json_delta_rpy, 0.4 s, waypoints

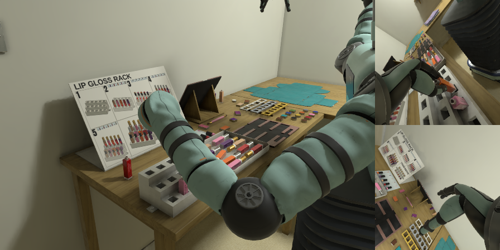R 377 -415 484, 1 0 -100, 100 0 1, 81, tips 13 -10 103, 18 89 104, 3 89 105. L 466 197 98, -2 -3 -100, 29 96 -4, 13, tips 13 -25 104, 17 -50 106, 4 -51 105. Base. Camera 225 791 466, 37 -85 -37, -92 -40 0

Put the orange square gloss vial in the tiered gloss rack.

{"right": {"position": {"x": 0.1, "y": -0.1, "z": 0.0}}, "left": {"position": {"x": 0.2, "y": -0.4, "z": -11.5}, "rotation": {"roll": 0.2, "pitch": 0.0, "yaw": -0.2}, "grip": 0.01, "thumb": {"thumb_x": 2.5, "thumb_y": -17.1, "thumb_z": -5.2}, "index": {"index_x": -0.4, "index_y": 12.3, "index_z": -4.3}, "middle": {"middle_x": 0.1, "middle_y": 5.1, "middle_z": -2.0}}}
